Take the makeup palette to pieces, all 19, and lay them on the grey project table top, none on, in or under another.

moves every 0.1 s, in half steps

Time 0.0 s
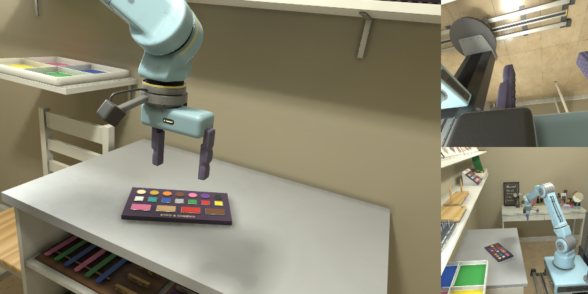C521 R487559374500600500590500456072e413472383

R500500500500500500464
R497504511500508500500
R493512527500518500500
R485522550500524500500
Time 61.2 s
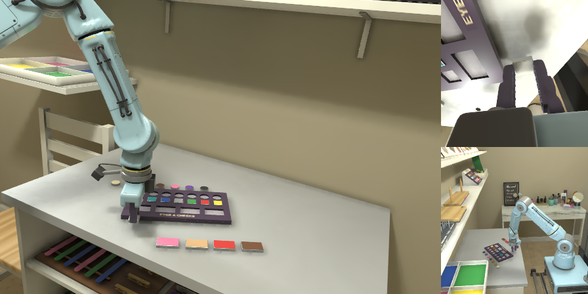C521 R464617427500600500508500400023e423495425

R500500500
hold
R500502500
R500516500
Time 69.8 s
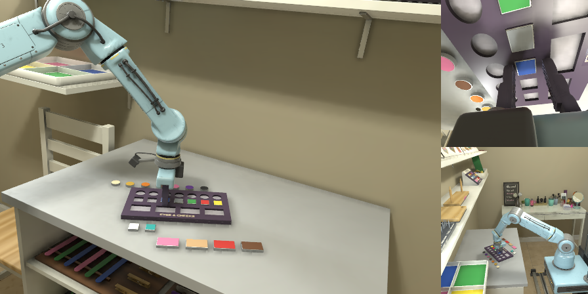C521 R478620458500600500509500400033e421512444

R501500497500500500467
hold
hold
hold
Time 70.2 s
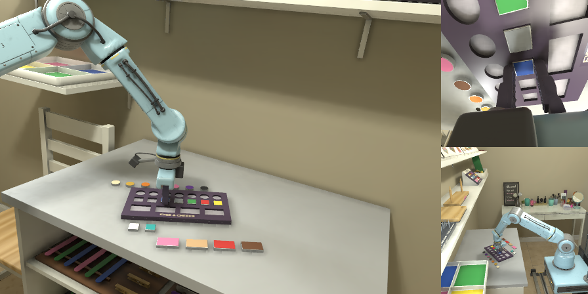C521 R478620458500600500509500400024e421512444

hold
hold
hold
hold
R501488502
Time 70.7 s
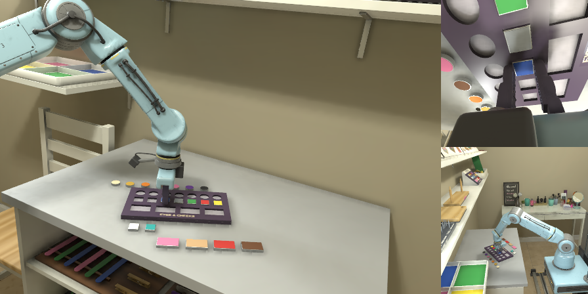C521 R478620458500600500509500400023e421512444

R501476497
R504470479
R511476455
R515488434
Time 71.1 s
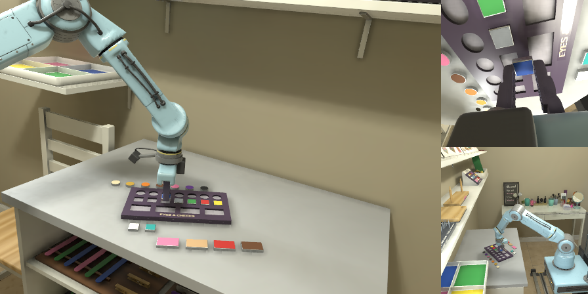C521 R479614451500600500509500400023e421507440

R516496424
R516500419
R517502421
R516510431
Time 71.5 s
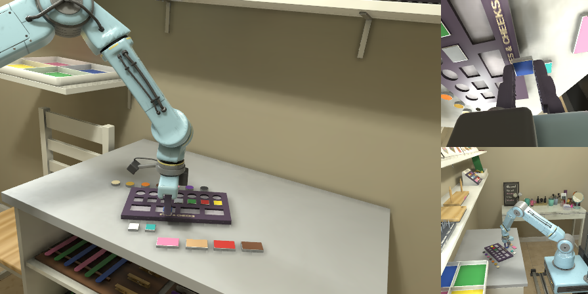C521 R483615434500600500509500400023e427504431

R512518445
R507514468
hold
R499500498
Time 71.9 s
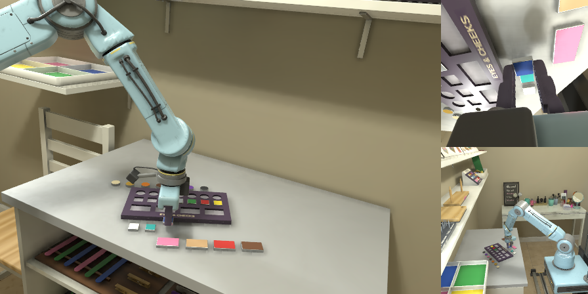C521 R484617428500600500509500400023e430505427

hold
R500502500
R500516500
R500528500
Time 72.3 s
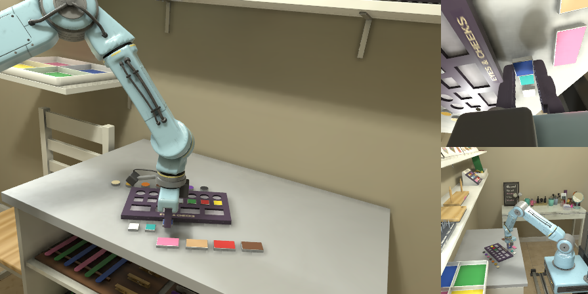C521 R484619428500600500509500400023e431506427

R500526500
R500516500500500500515
R500506500500500500510
hold
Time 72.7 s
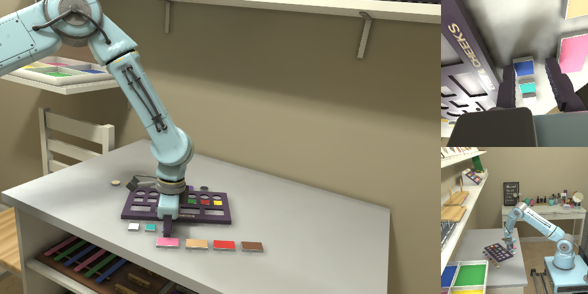C521 R484622428500600500509500400035e432508427

hold
R500500500
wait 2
R501484502
R501466506
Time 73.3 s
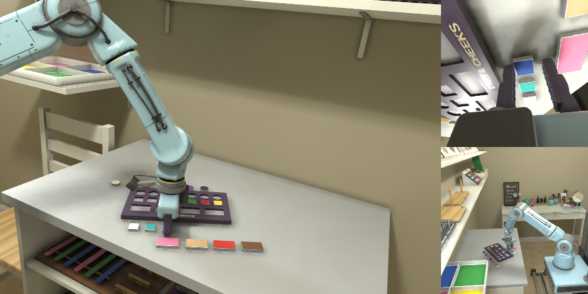C521 R484621428500600500509500400033e432507427

R502462527
R504472548
R506486568
R507496577
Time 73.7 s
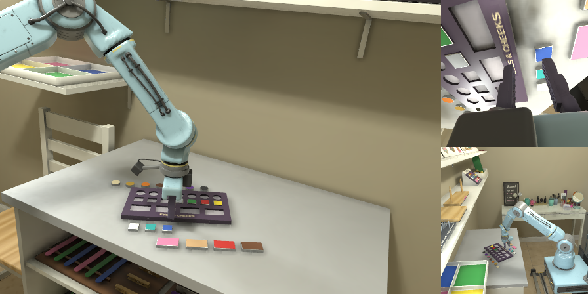C521 R485615435500600500509500400033e428506431

R506500584
R506500584
R507500572
R505502557
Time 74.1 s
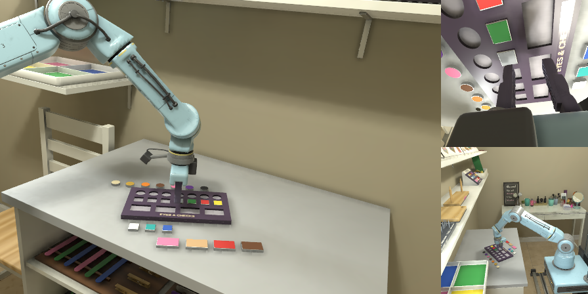C521 R487615455500600499509500400033e425512440

R503500533
hold
hold
hold
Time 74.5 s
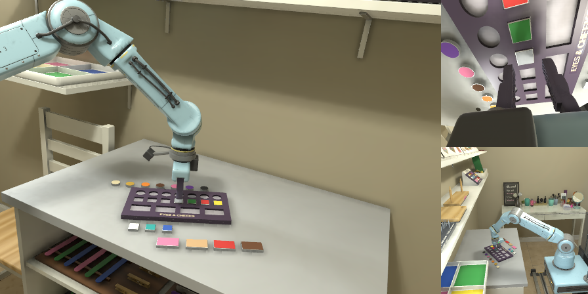C521 R487615459500600500509500400033e425514442

R500518500
R500532500500502500500
R500528500
R500516500
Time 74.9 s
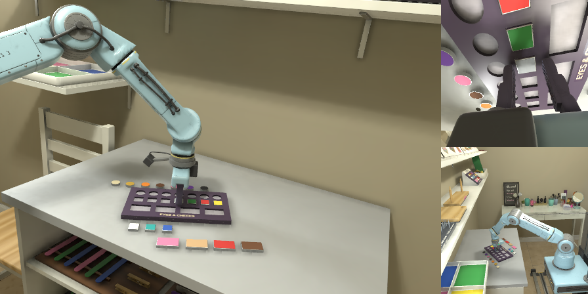C521 R487619459500600500508500400033e426517442

R499506498
R501504497
R501502497
hold
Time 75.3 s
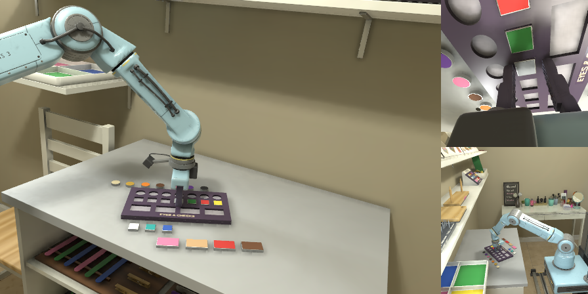C521 R487620459500600500508500400033e426517442

R501502497500500500467
hold
hold
hold
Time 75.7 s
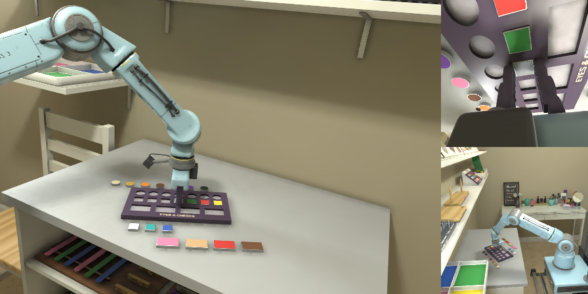C521 R487620458500600500508500400023e426517442

hold
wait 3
R499488503
R499476498
R506470478
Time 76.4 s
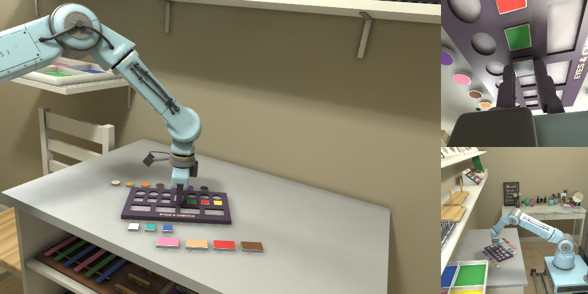C521 R487618458500600500508500400023e426515442

R511478455e503480482
R518490435
R519496425
R520498415
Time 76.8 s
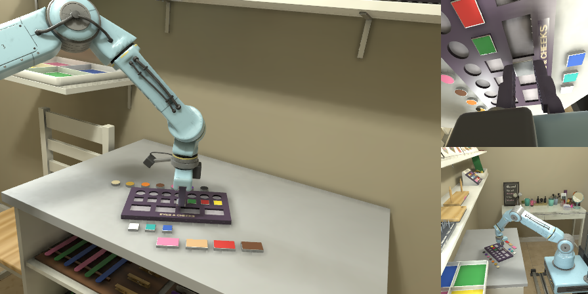C521 R490615445500600500508500400023e428511435

R519500420
R516510431
R514518444
R507514468
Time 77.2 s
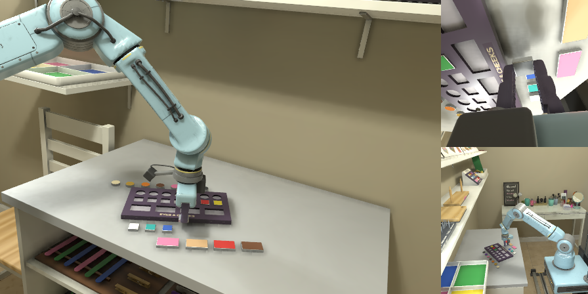C521 R494616430500600500508500400023e434510427

hold
hold
hold
R500516500
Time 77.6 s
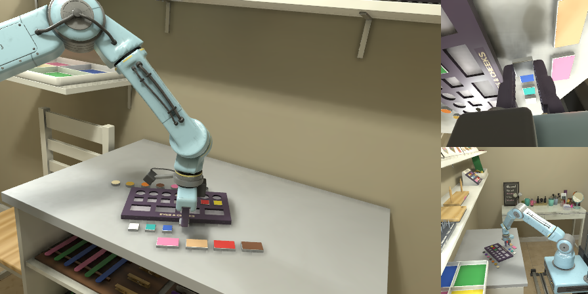C521 R494617429500600500508500400023e434511427

R500530500
R502528499
R502516499499500498515
R500508500500500500510
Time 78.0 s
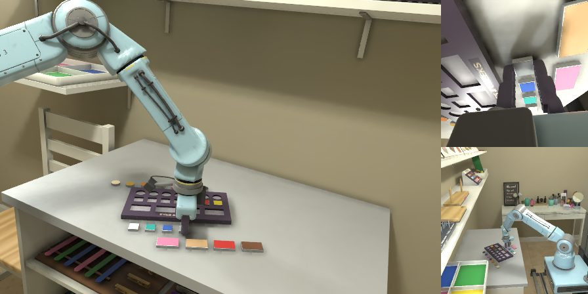C521 R494622429500600500508500400025e436514427

R498502501500500500500
hold
hold
hold
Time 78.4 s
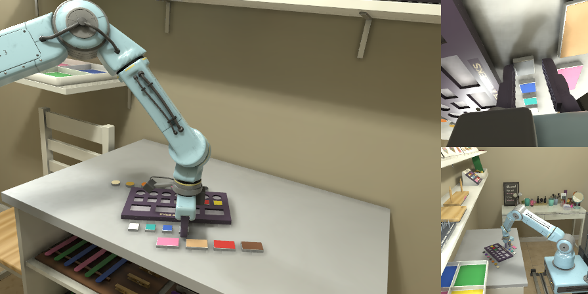C521 R494622429500600500508500400033e436514427

R501482502
R501466506
R501464525
R502472547
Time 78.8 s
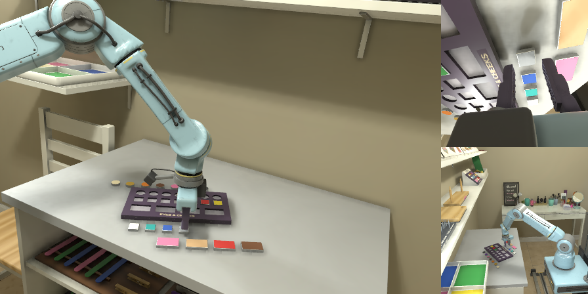C521 R494617431500600500508500400033e434511428

R505482569
R504494576
R504500583
R504500583
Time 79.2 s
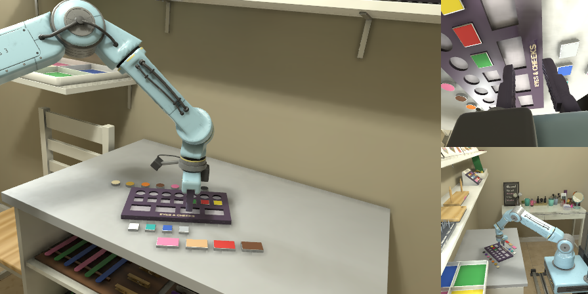C521 R495615447500600499508499400033e431515435

R503500574
R503502558
R502502531
hold
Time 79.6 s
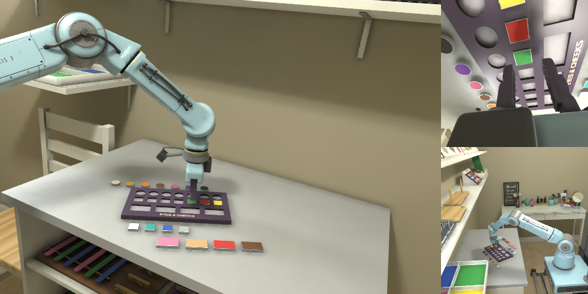C521 R496615460500600499508499400033e429520441

hold
hold
R500516500
R501530502
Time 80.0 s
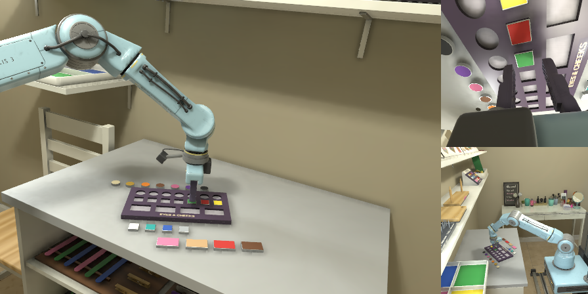C521 R496616460500600500508500400033e430521441

R501528502500498500500
R500516500
R499506498
R500504496
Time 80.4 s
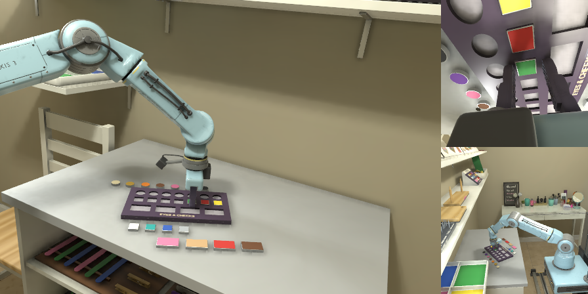C521 R496620460500600500509500400033e431524441

hold
hold
R500502500500500500467
hold
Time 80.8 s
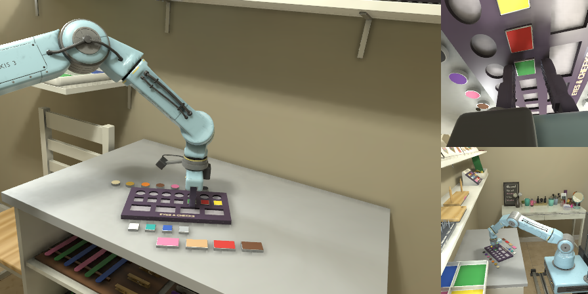C521 R496620459500600500509500400028e431523441

hold
R500502500
hold
hold
R500488500
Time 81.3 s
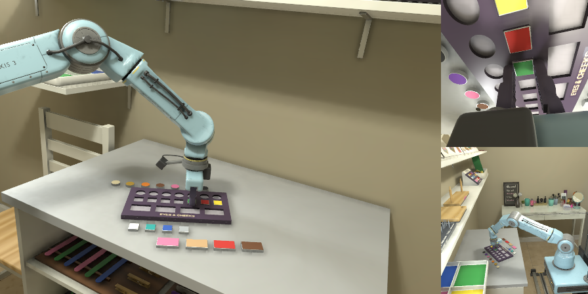C521 R496620459500600500509500400023e431523441

R501476497
R506470478
R514478455
R520488434
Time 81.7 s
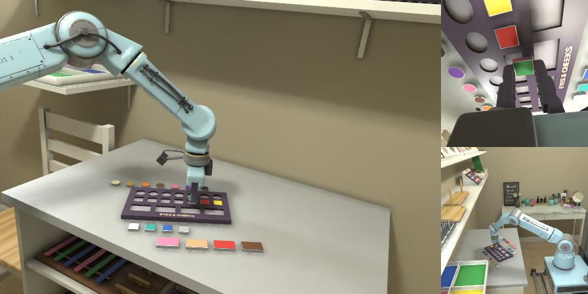C521 R497615454500600500509500400023e431519438

R522496425
R524500417
R522502418
R518510430
